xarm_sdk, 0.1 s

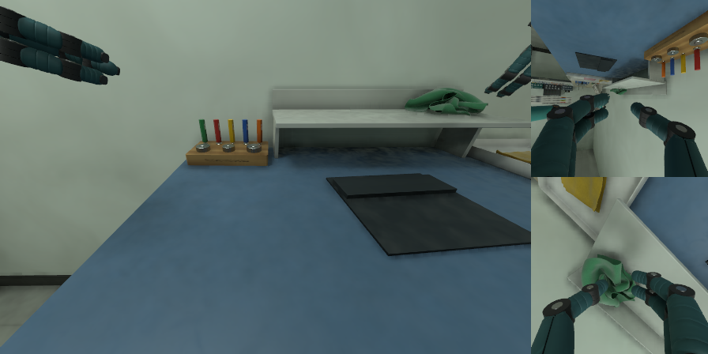R 657 -542 1059, 55 -13 -83, -56 68 -47, 32, tips 0 -24 145, 12 25 146, -12 24 146. L 449 202 1080, 36 -85 -38, 92 39 0, 30, tips 0 24 145, 12 -23 147, -12 -23 146. Base. Head 0 28. Camera 199 0 1063, 88 0 -48, 0 -100 0
right.set_servo_cartesian([657.1, -542.3, 1059.1, -150.2, 17.3, -130.5])
right.set_gripper_position(213)
right.move_thumb(0.0, -24.3, 144.7)
right.move_index(11.5, 24.6, 145.8)
right.move_middle(-11.5, 24.1, 146.1)
left.set_servo_cartesian([448.7, 202.0, 1080.1, 179.8, 67.4, 112.9])
left.set_gripper_position(204)
left.move_thumb(0.0, 24.3, 145.1)
left.move_index(11.5, -23.0, 146.6)
left.move_middle(-11.5, -23.1, 146.4)
base.move(0.0, 0.0, 0.0)
head.move(0.0, 28.5)

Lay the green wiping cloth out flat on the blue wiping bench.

right.set_servo_cartesian([664.2, -550.4, 1049.8, -152.7, 21.9, -132.8])
right.set_gripper_position(183)
right.move_thumb(0.0, -23.5, 144.5)
right.move_index(11.5, 23.0, 145.9)
right.move_middle(-11.5, 22.5, 146.2)
left.set_servo_cartesian([448.9, 202.2, 1080.0, 179.9, 67.4, 112.9])
left.set_gripper_position(203)
left.move_thumb(0.0, 24.4, 145.1)
left.move_index(11.5, -23.3, 146.5)
left.move_middle(-11.5, -23.2, 146.4)
base.move(0.0, 0.1, 0.0)
